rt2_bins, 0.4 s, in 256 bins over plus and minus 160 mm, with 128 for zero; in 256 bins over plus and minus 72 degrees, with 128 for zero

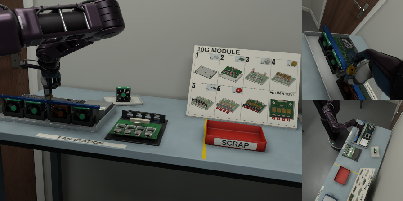R 479 -107 96, -1 -1 -100, 90 44 -1, 38, tips 12 14 105, 20 64 106, 5 64 105, -9 34 56, -18 32 50. Base. Camera -511 -631 447, 94 15 -31, 17 -98 5

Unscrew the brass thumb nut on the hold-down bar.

0 129 128 128 129 128 44 134 128 128 128 128 128 128 128 128 128 128 128 128 128 128 128 128 128 128
